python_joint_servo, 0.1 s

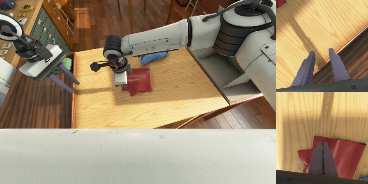R joints 92 -2 -107 83 -96 71 -9, 453 75 40, 17 1 -99, 98 10 17, 1. L joints 106 68 -112 112 -78 77 -68, 398 294 107, -5 -17 -98, -95 32 0, 35. Torso joints 354. Base. Head 0 60. Camera 136 0 506, 50 0 -87, 0 -100 0
right.servo_j([1.602, -0.032, -1.875, 1.449, -1.678, 1.245, -0.155])
right.gripper.move(0.001)
left.servo_j([1.845, 1.192, -1.953, 1.952, -1.358, 1.347, -1.191])
left.gripper.move(0.035)
torso.move(0.354)
base.move(0.000, 0.000, 0.000)
head.move(0.001, 1.046)

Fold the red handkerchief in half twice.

right.servo_j([1.590, -0.043, -1.851, 1.368, -1.623, 1.271, -0.215])
right.gripper.move(0.026)
